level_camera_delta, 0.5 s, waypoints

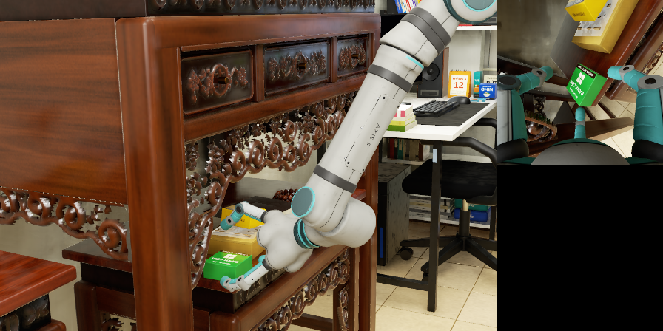R -29 466 1240, -67 43 61, 37 90 -23, 113, tips 0 -66 178, 57 34 178, -58 34 179. Camera 515, -1 22 98, 100 3 0

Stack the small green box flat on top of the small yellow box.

R518504491519471475498t500501500i499499500m501499500
